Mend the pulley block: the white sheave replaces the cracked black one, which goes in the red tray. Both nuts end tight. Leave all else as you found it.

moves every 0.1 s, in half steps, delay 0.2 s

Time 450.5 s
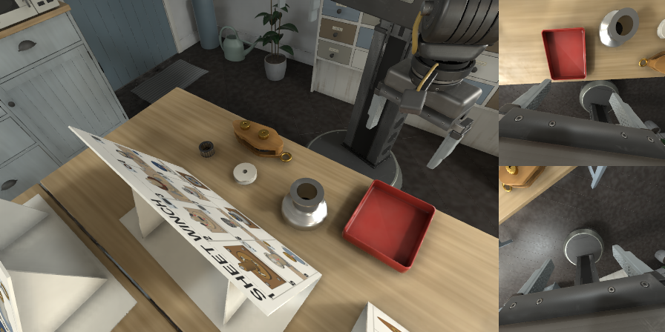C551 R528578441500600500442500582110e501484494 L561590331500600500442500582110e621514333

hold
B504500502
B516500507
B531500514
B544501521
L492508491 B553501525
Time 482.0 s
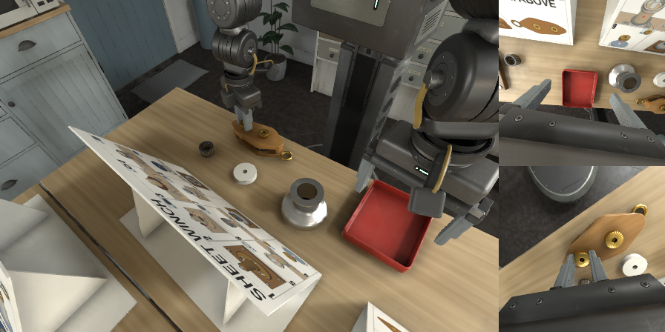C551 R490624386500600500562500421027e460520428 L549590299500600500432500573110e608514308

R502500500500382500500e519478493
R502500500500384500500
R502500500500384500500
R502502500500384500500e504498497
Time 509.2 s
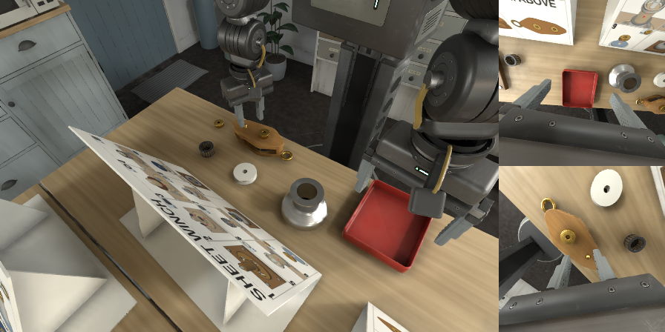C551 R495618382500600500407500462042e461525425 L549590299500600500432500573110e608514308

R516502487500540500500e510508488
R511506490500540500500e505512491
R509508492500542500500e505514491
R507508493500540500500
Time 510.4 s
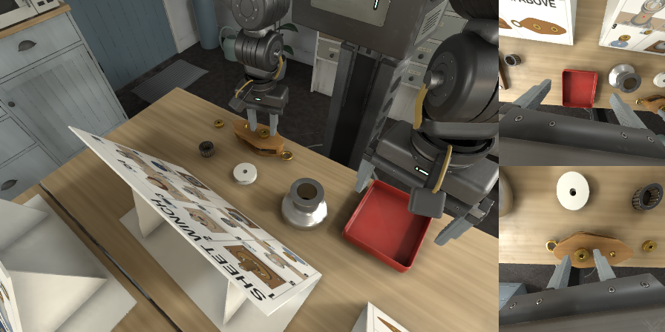C551 R502621376500600500409500541042e465531419 L549590299500600500432500573110e608514308

hold
R500506500
R500512500
R500518500
R500516500
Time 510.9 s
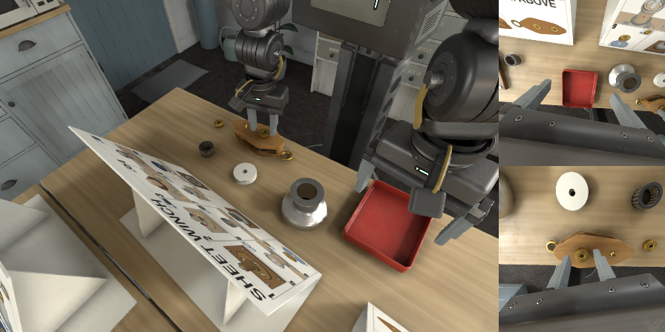C551 R502622376500600500409500541042e465532419 L549590299500600500432500573110e608514308

R500510502
hold
R500500500
R500500500500500500460
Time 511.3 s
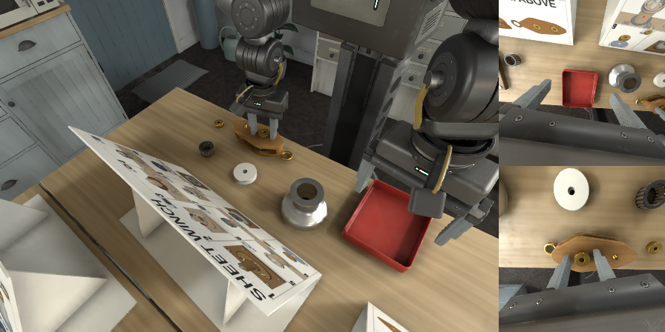C551 R502624376500600500409500541042e465533419 L549590299500600500432500573110e608514308

R500500500500500500460
R500500500500500500460
R500500500500500500471
hold
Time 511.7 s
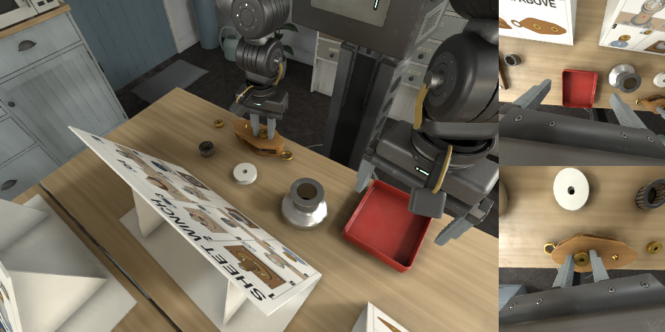C551 R502624376500600500409500541027e465533419 L549590299500600500432500573110e608514308

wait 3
R498502500
R498504500500496500500
R498504500500478500500
R498504500500458500500e504488499
R498504502500444500500
R498504502500442500500
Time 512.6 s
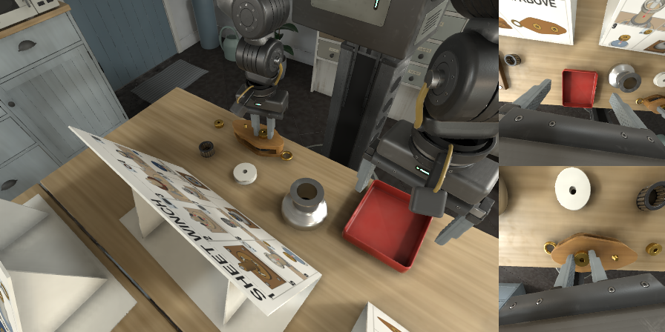C551 R502624376500600500407500536026e465533419 L549590299500600500432500573110e608514308

R498504502500442500500
R498504502500442500500
R498504502500442500500
R498504500500446500500e510486496
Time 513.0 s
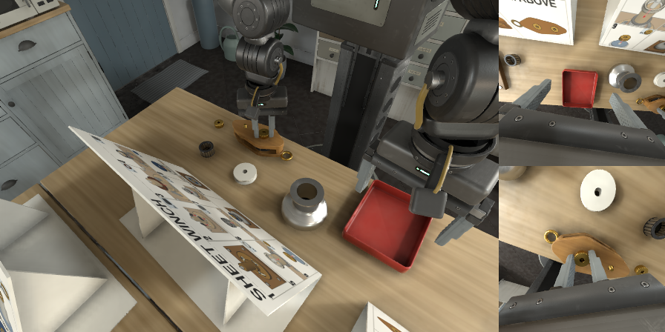C551 R502624376500600500400500492026e466530419 L549590299500600500432500573110e608514308

R498504500500466500500
hold
hold
hold
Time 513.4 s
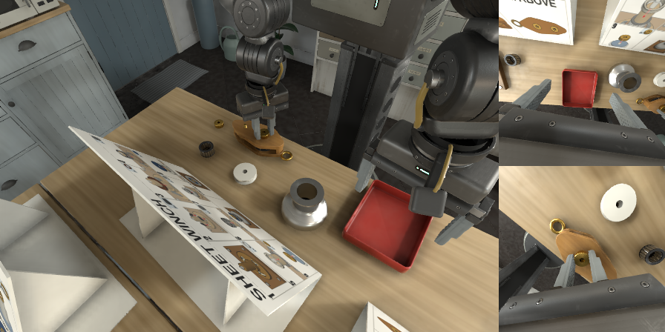C551 R503624376500600500407500463026e467528419 L549590299500600500432500573110e608514308

R498504502500454500500
R498504502500410500500
R498506502500390500500
R496506501500390500500e517476495
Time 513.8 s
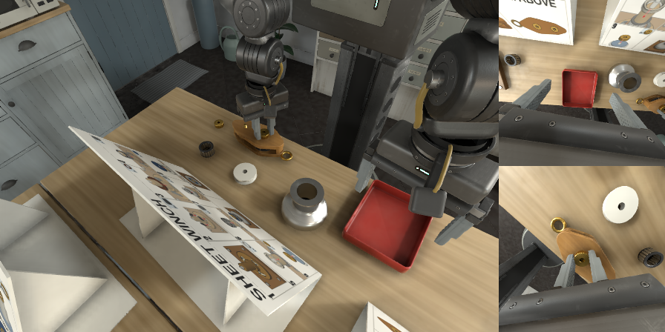C551 R503624376500600500412500453026e467527419 L549590299500600500432500573110e608514308

R496506501500388500500
R496506501500388502500
R498506500500388502500
R498506500500386500500e519476495
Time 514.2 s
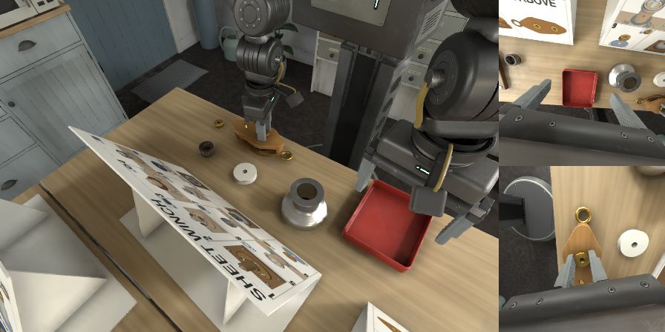C551 R503624376501600500471500404026e470522418 L550590299500600500432500573110e608514308

R498506498500386500500
R498506498498388500500
R498506498498386500500e506496499
R498506498498386500500
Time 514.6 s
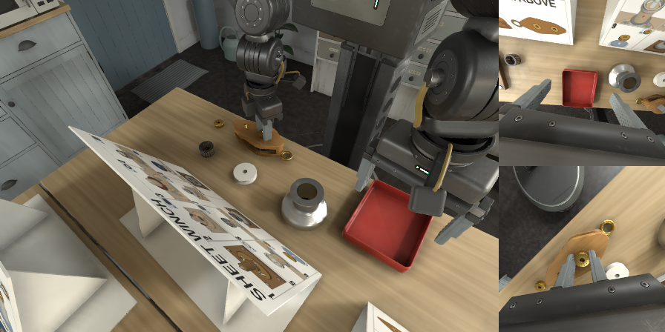C551 R503624377500600500556500417026e474516417 L549590299500600500432500573110e608514308

R497506496500386500500e500506498
R499506496500388500500
R500506498498388500500e496510499
R500506498498388500500
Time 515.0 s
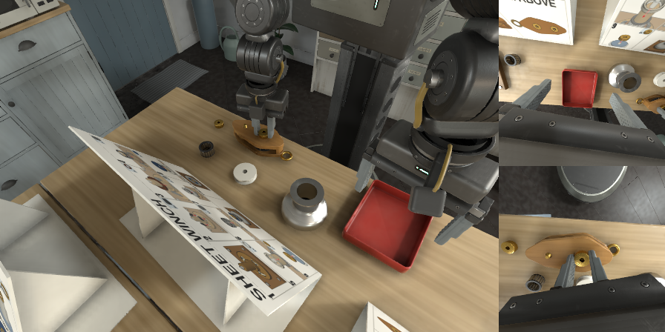C551 R502624377500600500596500473026e475516417 L549590299500600500432500573110e608514308

R500506498500388500500e494510499
R502508498500386500500
R502508498500388500500e500506498
R502506498500386500500e502504498
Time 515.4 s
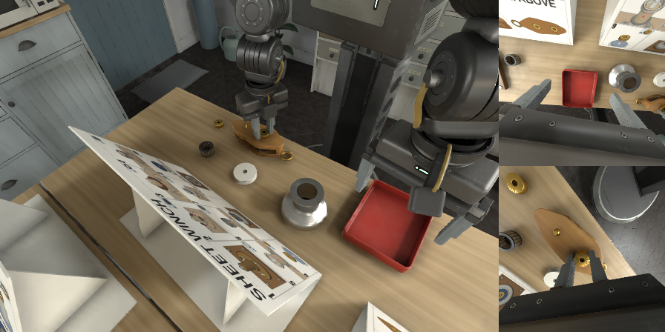C551 R502624376500600500582500558026e475516417 L549590299500600500432500573110e608514308

R502508498500388500500e498508498
R502508500500388500500e500504498
R502508500500388500500
R502508500500388500500
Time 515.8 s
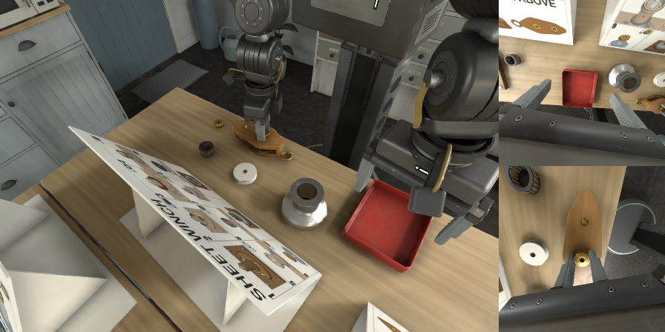C551 R502624376500600500515500599026e475516417 L549590299500600500432500573110e608514308

R502508500500388500500
R502508500500396500500
R502508502500430500500
hold
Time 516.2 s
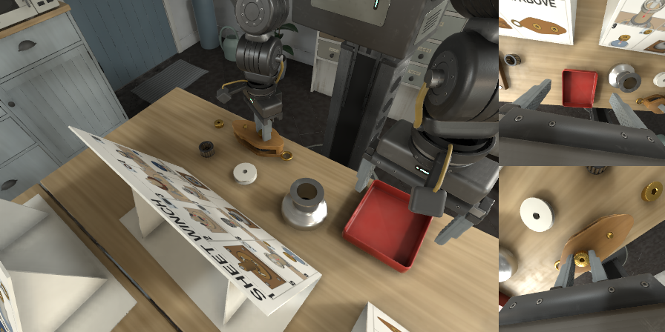C551 R502624376500600500441500581026e478512417 L549590299500600500432500573110e608514308

R502508502
hold
hold
R502506502502498500516
R500504502
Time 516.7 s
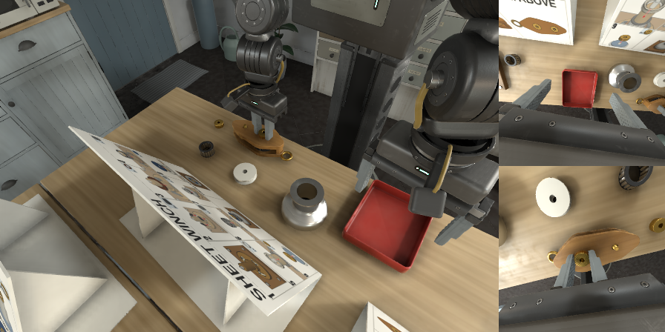C551 R502624376500600500426500567026e479512417 L549590299500600500432500573110e608514308

hold
R500504502500508500500
R500500500500544500500
R500498500500584500500
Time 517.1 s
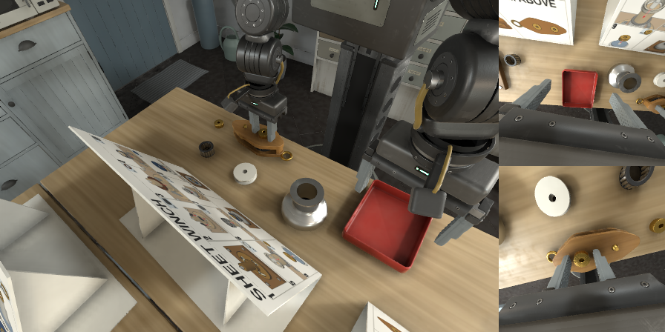C551 R502625376500600500426500567042e479512417 L549590299500600500432500573110e608514308

R500498500500606500500
R500500500500612500500
R502502500500612500500e484520503
R502502502500610500500
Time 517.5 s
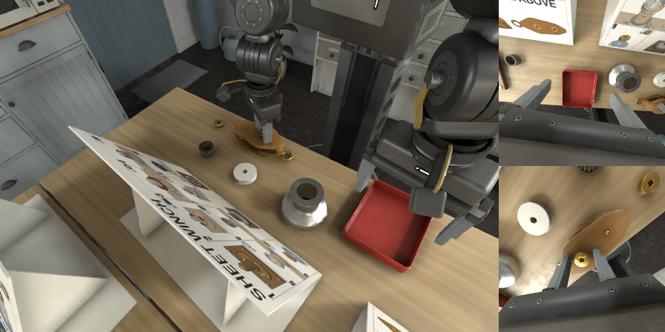C551 R502624376500600500476500597042e476515417 L549590299500600500432500573110e608514308

R500500500500610500500
R498500500500612500500
R498500500500612500500
R500500500500612500500
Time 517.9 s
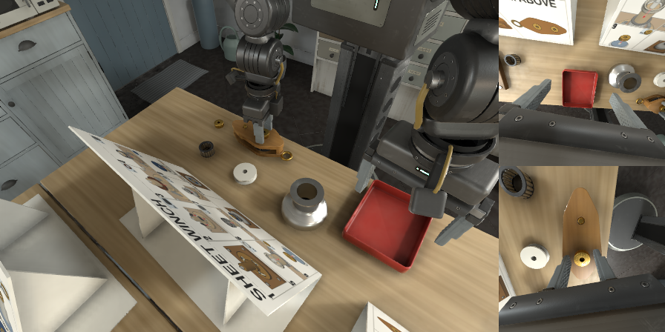C551 R502624376500600500552500585042e472520418 L549590299500600500432500573110e608514308

R502500500500610500500
R502500502500610500500e492520499
R502500502500610500500
R500500500500612502500
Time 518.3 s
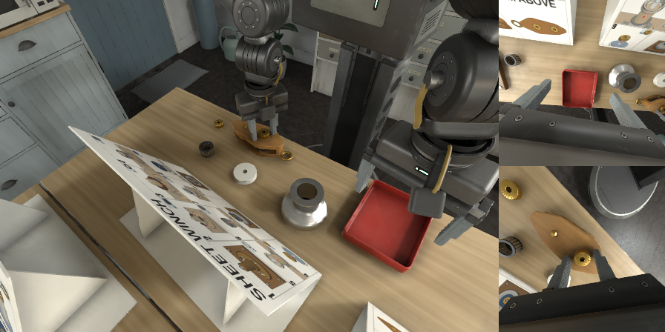C551 R502624376501600500597499523042e468525419 L549590299500600500432500573110e608514308

R498500500500610500500
R498500500500612500500
R498500500500612500500e498506500
R500500500500610500500e506494497
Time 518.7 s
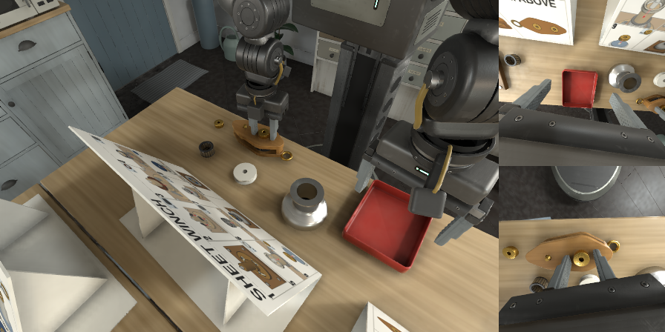C551 R502624376500600500584500446042e466530419 L549590299500600500432500573110e608514308

R502500502500612500500e506496497
R502500502500612500500e506496497
R500500502500610500500
R500500500500610500500e500500500
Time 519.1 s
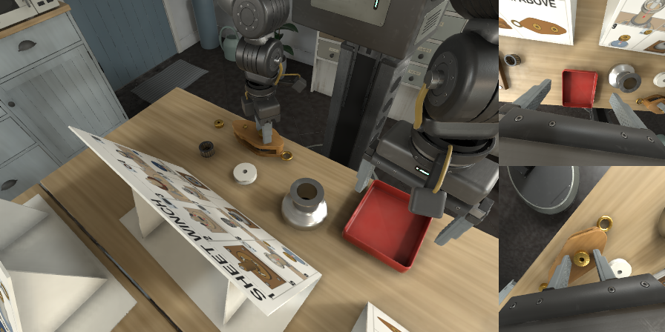C551 R502624376500600500520500402042e466531419 L549590299500600500432500573110e608514308

R500500500500612500500e500498500
R500498500500610500500
R502498500500610500500e500498500
R500500502500610500500e502496500
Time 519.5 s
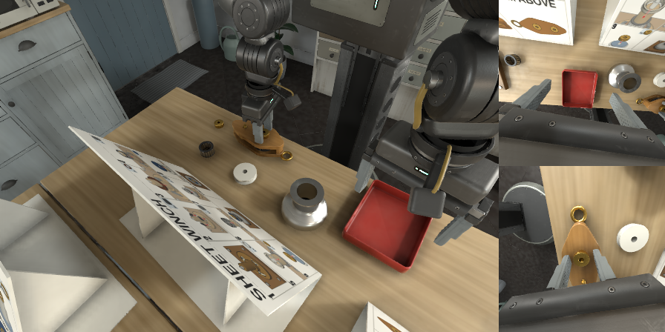C551 R502624376499600500444499417042e466531419 L549590299500600500432500573110e608514308

R500498500500612500500e500500500
R500500502500612498500e502498500
R500500500500610498500
R500500500500604500500
